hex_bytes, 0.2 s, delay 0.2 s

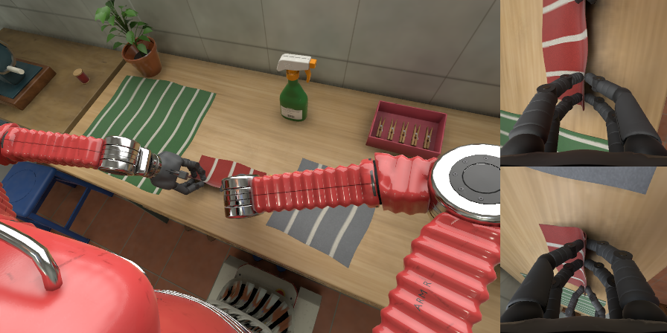R -125 661 264, -16 91 38, -35 31 -89, 0, tips 18 -6 148, 18 10 148, -18 8 149, -18 -8 149. L -263 661 318, 37 91 16, -35 30 -89, 0, tips 19 8 148, 18 -8 149, -18 -8 148, -18 8 148. Camera 687, -14 88 46, 99 16 0

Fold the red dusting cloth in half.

800800800800800800EEE80074B80C8008B481A8008DA819800726819800800800800800800EFA8008B481980073382680074C8268008B4826
